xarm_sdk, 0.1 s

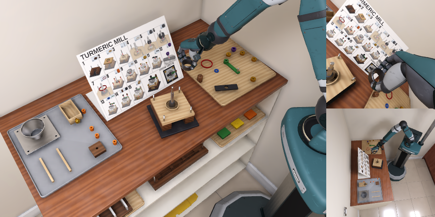R 404 -415 213, 0 -1 -100, 62 -78 0, 38, tips 16 22 124, 22 77 125, 4 73 126. Base. Camera 516 454 1029, -1 -62 -78, -100 3 -1
arm.set_servo_cartesian([403.8, -415.0, 212.7, 179.8, 0.3, 38.4])
arm.set_gripper_position(336)
arm.move_thumb(16.0, 21.9, 124.0)
arm.move_index(21.5, 76.6, 125.0)
arm.move_middle(3.6, 73.1, 125.6)
base.move(0.0, 0.0, 0.0)

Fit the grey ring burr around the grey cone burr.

arm.set_servo_cartesian([429.3, -374.1, 218.6, 180.0, -0.2, 42.9])
arm.set_gripper_position(207)
arm.move_thumb(16.1, 36.3, 120.9)
arm.move_index(21.1, 70.2, 124.1)
arm.move_middle(4.4, 65.2, 123.2)
